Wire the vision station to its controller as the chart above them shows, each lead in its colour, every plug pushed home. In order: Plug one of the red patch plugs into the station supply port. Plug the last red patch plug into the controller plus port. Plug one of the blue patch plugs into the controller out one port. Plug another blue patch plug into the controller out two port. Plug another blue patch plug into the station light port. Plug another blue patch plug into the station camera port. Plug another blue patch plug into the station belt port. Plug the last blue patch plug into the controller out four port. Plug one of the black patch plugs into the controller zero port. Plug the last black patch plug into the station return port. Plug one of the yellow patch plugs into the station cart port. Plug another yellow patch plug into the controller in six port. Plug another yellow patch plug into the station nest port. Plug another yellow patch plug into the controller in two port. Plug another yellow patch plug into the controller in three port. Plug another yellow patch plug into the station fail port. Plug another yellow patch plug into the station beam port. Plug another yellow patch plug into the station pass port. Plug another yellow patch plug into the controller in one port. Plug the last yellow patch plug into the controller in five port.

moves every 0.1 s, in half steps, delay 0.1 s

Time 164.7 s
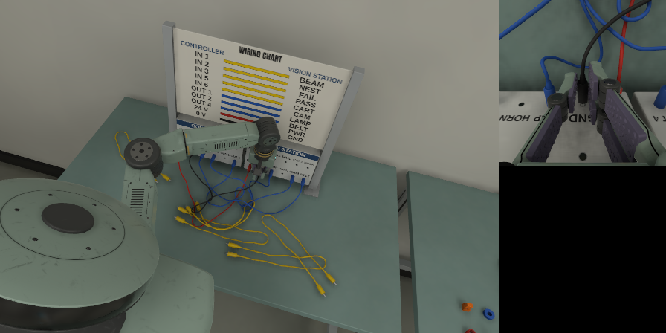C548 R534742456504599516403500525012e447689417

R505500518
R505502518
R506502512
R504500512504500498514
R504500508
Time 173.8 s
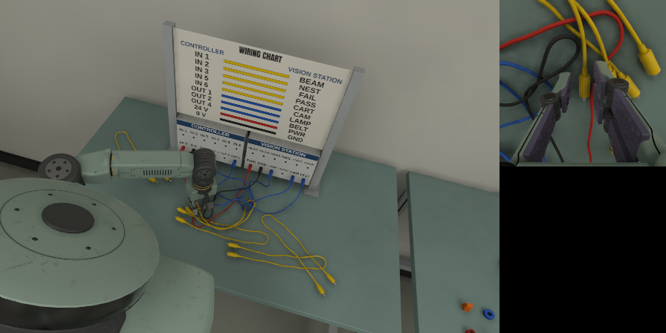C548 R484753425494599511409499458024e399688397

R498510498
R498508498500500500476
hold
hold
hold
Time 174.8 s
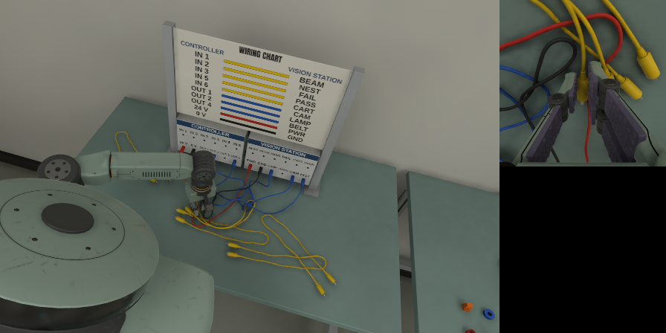C548 R483754425494599511409499458012e399689397

R500460502
R500438502
R502430502
R502446500500500500500
R500474500
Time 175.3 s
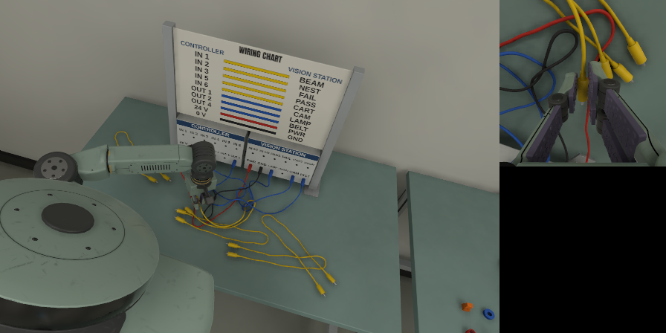C548 R483743425495599511409500458012e399684395

hold
hold
hold
R520472503500506500500
R542440503500514500500
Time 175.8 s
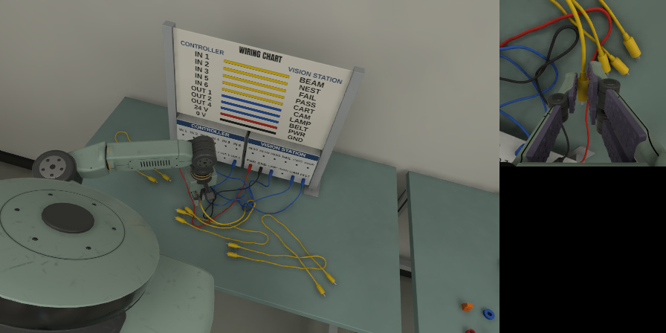C548 R484739425495599511409500458012e399682395

R566414506500520500500
R588404507500526500500
R606416509500530500500
R618436510500532500500
R630468510500532500500
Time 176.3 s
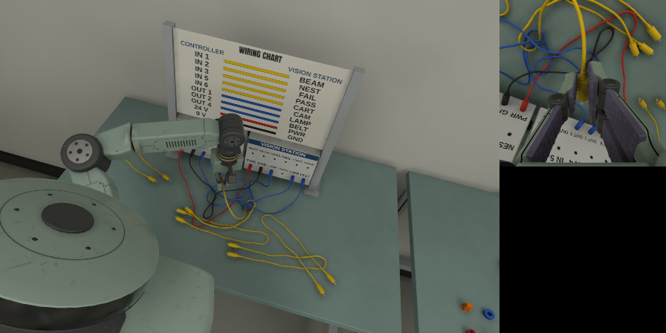C548 R505718427497599511402499479012e416673402

R640496509502532498500
R642514511502532498500
R644520511502534498500
R638524517502532498500
R627528526502528498500
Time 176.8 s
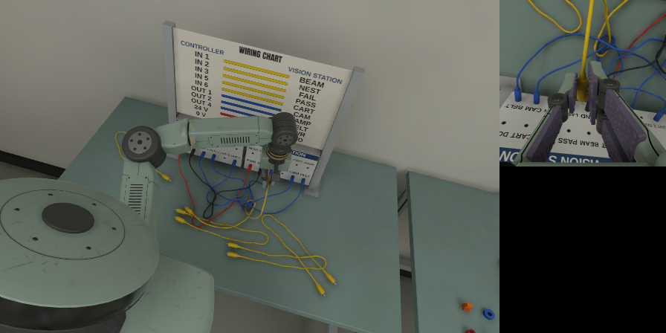C548 R541718429500599511400499509012e450673412

R602534547502524498500
R568536566502520498500
R536528567
R516518553
R507510534
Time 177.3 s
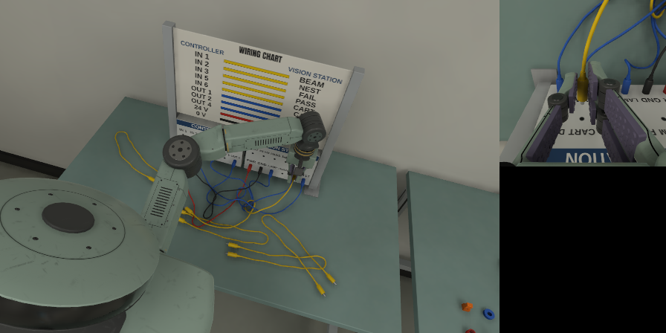C548 R561725442502599511403499525012e473679413

R503504520
R502502512
R502500510
hold
hold
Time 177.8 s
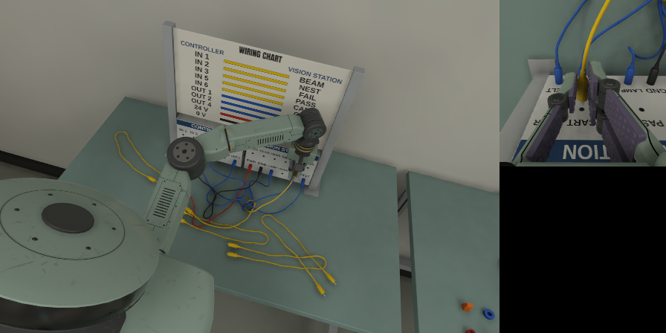C548 R563725447503599511403500525012e476681413

hold
R502500506
R506500512
R507500516
R505500516
R504500510502502498500
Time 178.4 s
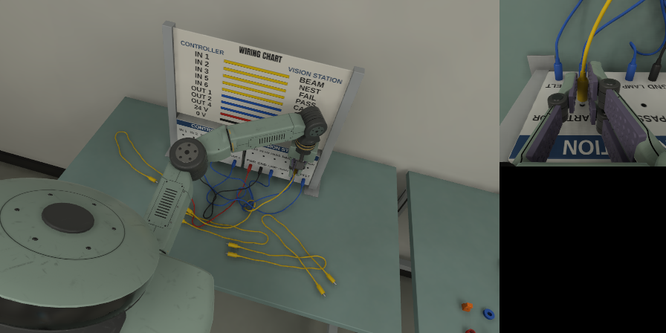C548 R563725449502599511403499525012e478681412

hold
hold
R504500510
R505500516
R505500516
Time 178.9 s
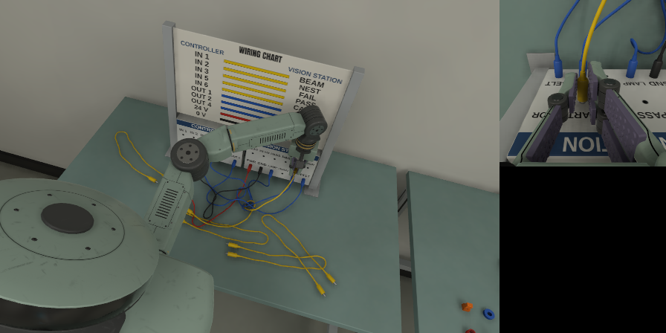C548 R564725450503599511403500526011e479681412

R504500514
R502500510
R502502510502500498514
R502502508
R500502504
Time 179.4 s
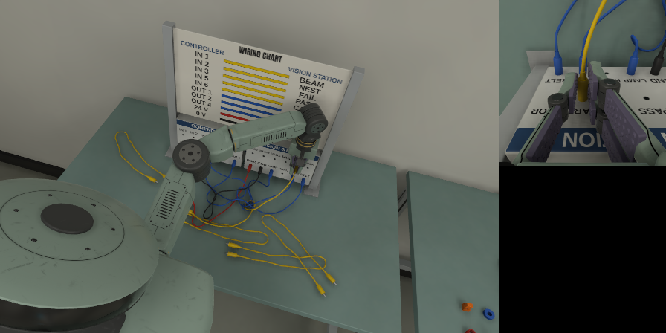C548 R564725451503599511403500526012e480682412

R500500496502500500497
hold
hold
hold
hold
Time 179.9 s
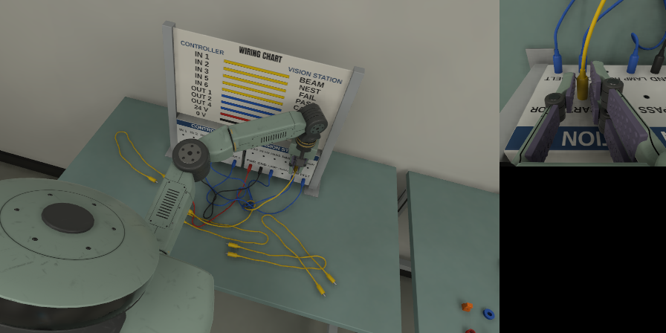C548 R564725451503599512403500525013e479681412

hold
R500500500500500500511
hold
hold
hold
hold
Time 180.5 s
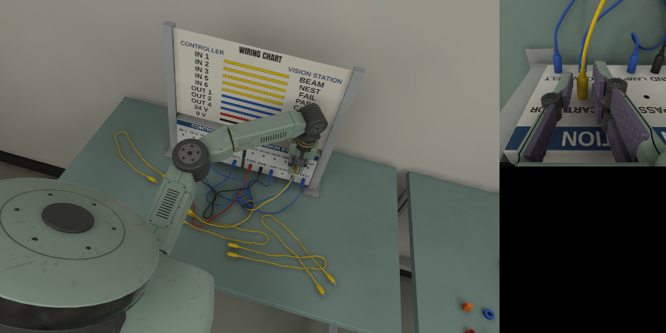C548 R564725452503599512403500525024e479681412

hold
R498490496
R496470488
R471460477500490500500
R429470470500476500500
R393488462500464500500
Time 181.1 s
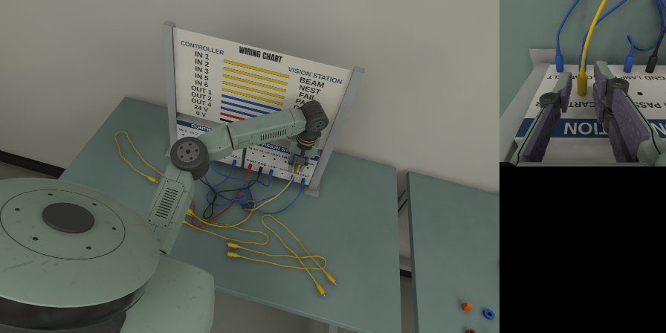C548 R562720449503599512403500523024e477678412

R379504454498458500500
R378518452498454500500
R375528454498452502500
R375534458498448502500
R383540460496448502500
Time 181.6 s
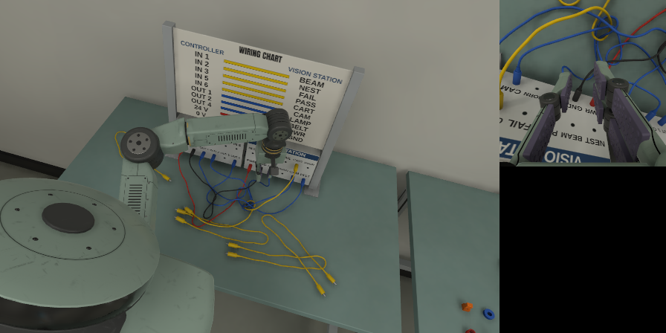C548 R532722438499599513401501486024e445674412

R383546460496448500500
R381548460498448500500
R383550462498450502500
R389548464498454502500
R401544467498460500500
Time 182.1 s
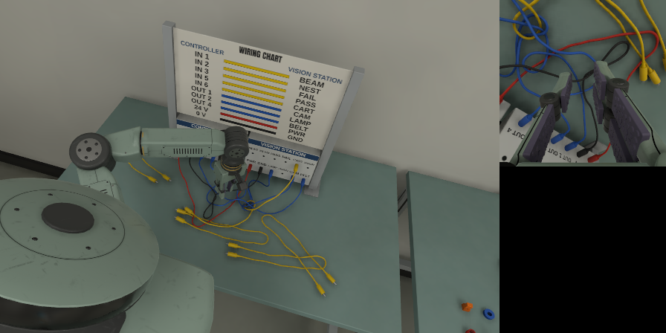C548 R501733428493599511418501443024e417675404

R413536471498468500500
R429530476498476502500
R447522482498482502500
R466514489
R484506493500496500500
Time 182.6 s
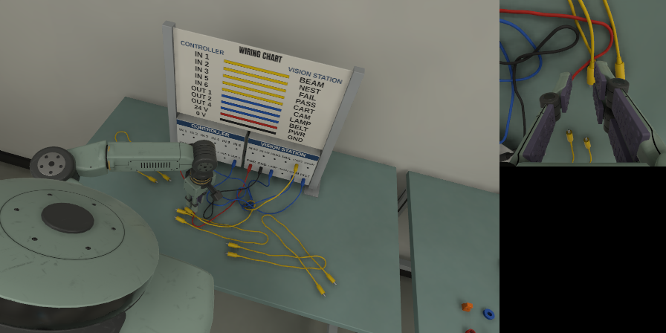C548 R481742421491599508436500424024e399677392

R496502498
hold
hold
R514512486492500494494
R527526473486500488491
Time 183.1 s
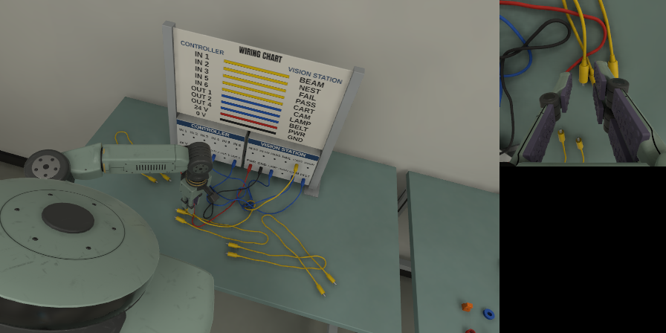C548 R479743420491599507437500422024e397678391

R525540473488500486500
R517544483492498490500
R508540490
R504530496
R500516498
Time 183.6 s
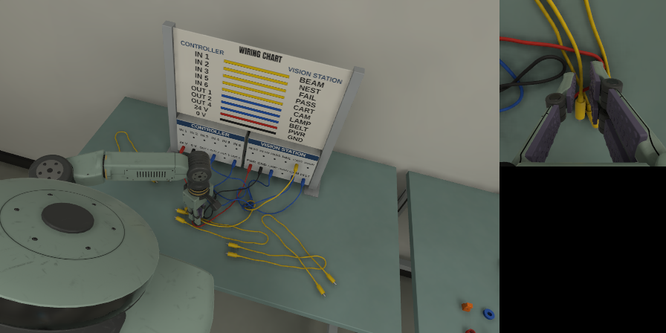C548 R484753415499600500438499422015e396685393

hold
hold
R500502500500500500485
hold
hold
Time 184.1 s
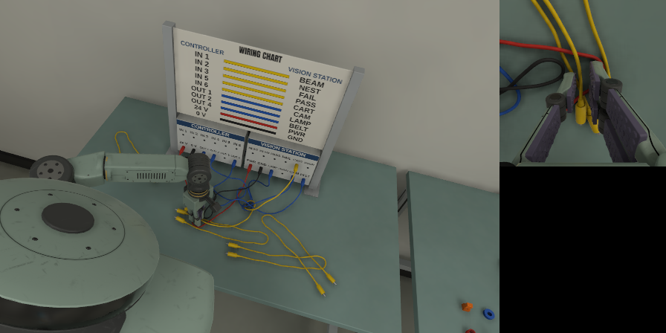C548 R484754415499600500438499422013e396686393

hold
hold
hold
R500498502
R496490508
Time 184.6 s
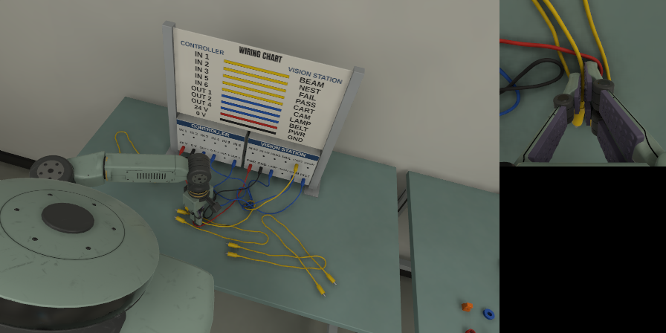C548 R483754415499600500438499422002e396686394

R492482514
R483482525
R475488537
R471500543
R471510541
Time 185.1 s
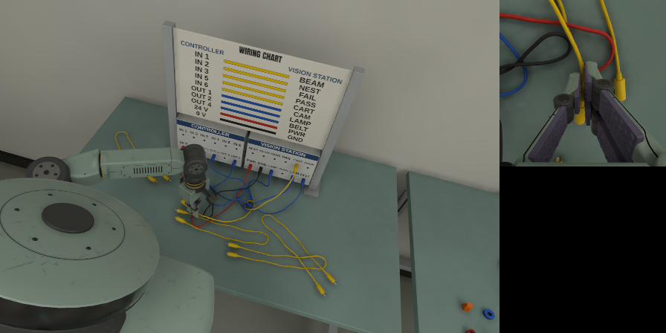C548 R479751421500600499438499422002e395686392

R479516529
R489518516500502500516
R496512508
R498506502502500500500
R500502500
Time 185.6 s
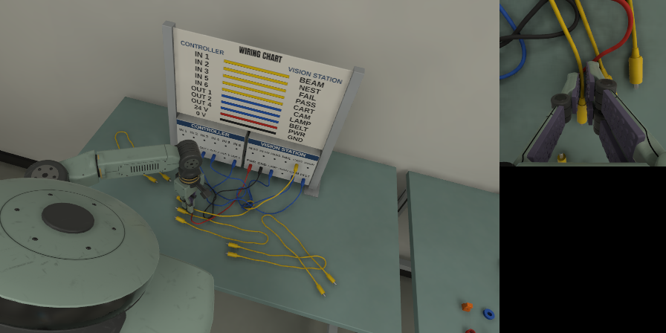C548 R476754427500600499437499422010e393688391

hold
hold
R500500498
R500482500
R496464504500500502504
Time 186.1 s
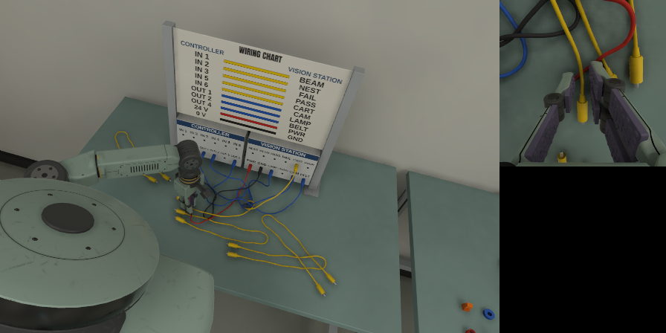C548 R476754427500600500437500422018e393688391

R481452519504502506500
R465454535510504510505
R459470539510506512500
R463484535510506512500
R477494521
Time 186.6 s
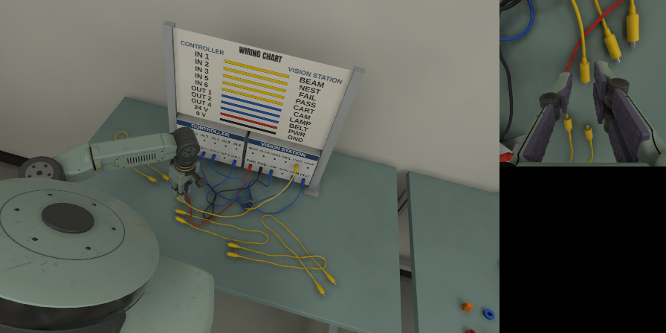C548 R469744434493600505435499424025e393682389

hold
hold
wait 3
R500502500
hold
hold
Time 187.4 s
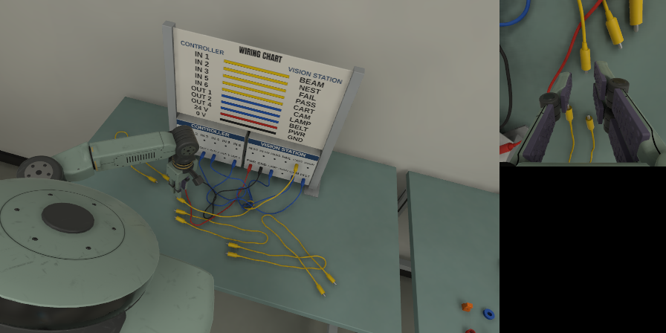C548 R467743436491599507434500425025e393681388

hold
R508516492500496500500
R515532482500490500500
R517542479500488500500
R513544482500490498500
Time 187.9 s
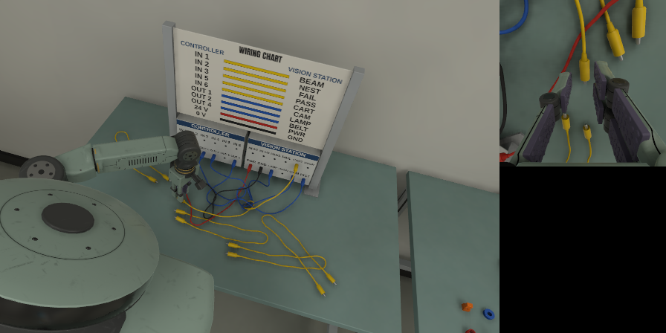C548 R469748433490599507438499422025e393682389

R506538488
R502526496
hold
R500506500
R500506500498500500475
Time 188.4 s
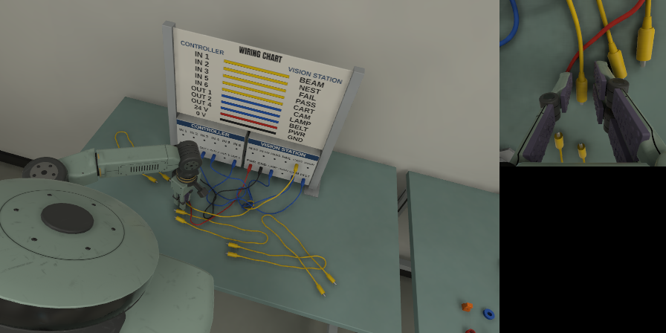C548 R470754431491599507440500420024e393685390

hold
hold
hold
hold
hold
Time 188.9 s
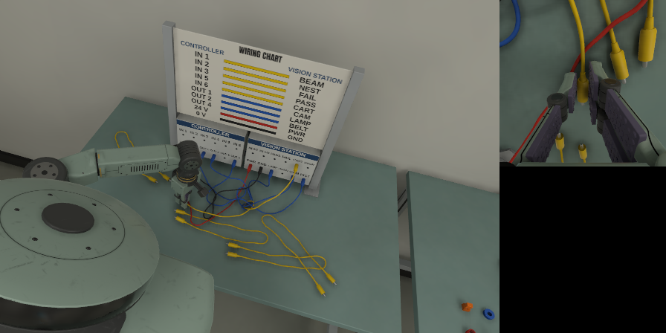C548 R470754432491599507440501420013e393685390

hold
hold
R498490496
R498464496
R500440498
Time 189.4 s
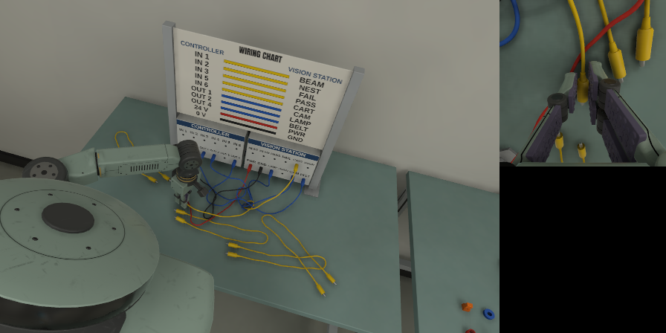C548 R470753431491599506440500420012e393685390

R502428498
R502444498
R502472500
hold
hold
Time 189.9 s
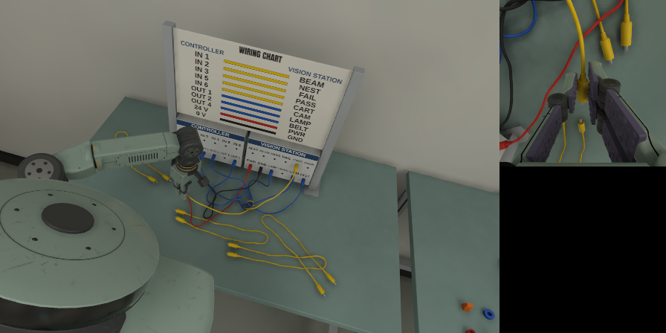C548 R471740431491599506440500420012e394678388

hold
R530482513500522500500
R563462524500546500500
R591446533502570502500
R605438539502588500500
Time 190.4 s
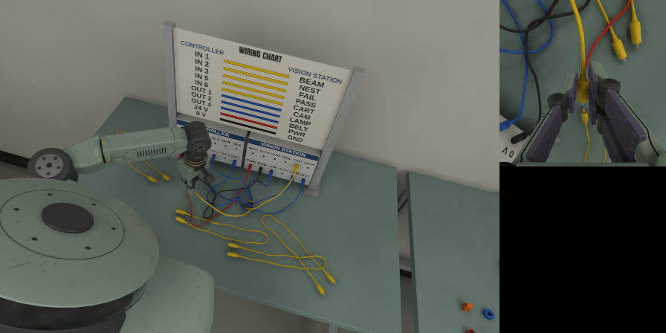C548 R479735434492599508424499435012e399678392

R609440544502596500500
R608448552502596500500
R592470567502588500500
R567494578502574498500
R538510571502546498500
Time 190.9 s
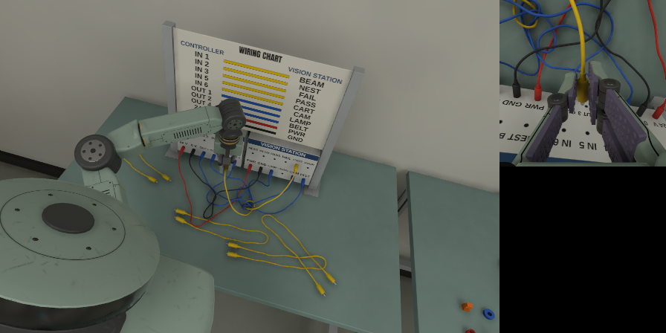C548 R506723448500599511401499511012e421678407

R516514555502518500500
R507510534502504500500
R501506520
R500504512
R502502508
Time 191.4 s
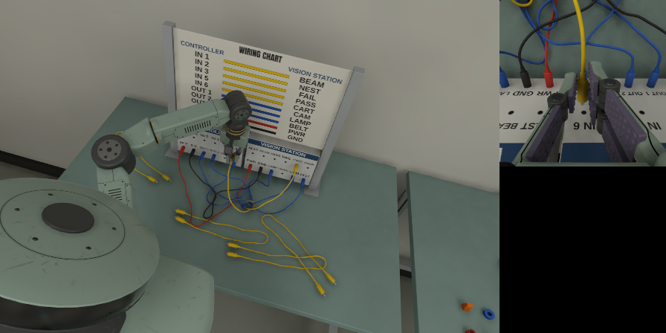C548 R509725459502599512403499526012e429682411

hold
R500500502
hold
hold
R502500508
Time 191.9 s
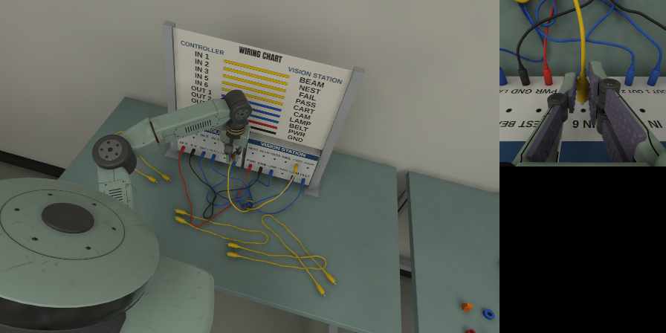C548 R510725460502599512403499525012e429682412

R501500516
R503500520
R503500518
R504500510
hold
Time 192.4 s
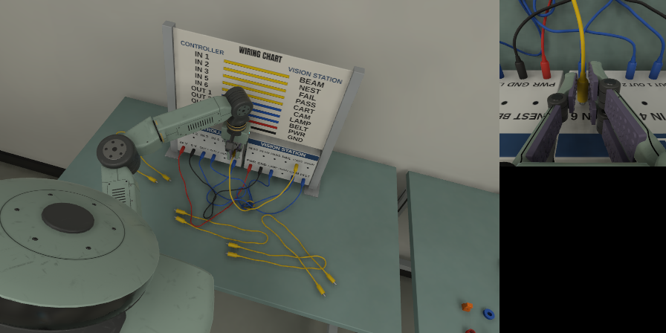C548 R510725463502599511403499525012e432683412

hold
R502500510
R503500516
R503500518
R503500516
R502500512504500498500
